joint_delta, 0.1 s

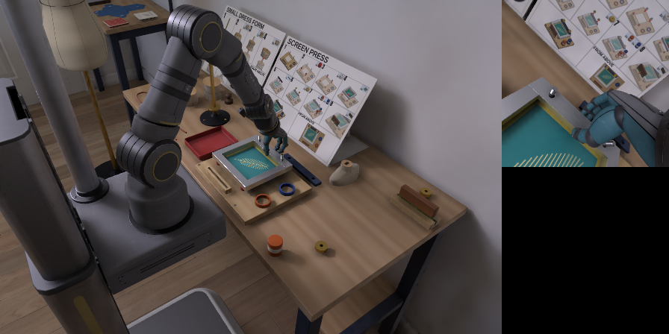R joints -16 29 -1 120 -25 4 41, 466 119 53, -17 9 -98, 98 1 -17, 22, tips 13 24 104, 18 58 105, 3 59 105. Torso joints 530. Base. Camera -99 -613 762, 42 64 -64, 83 -56 0

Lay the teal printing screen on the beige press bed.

R514510514490501506495485t501518493i499487497m500496499 B500500500
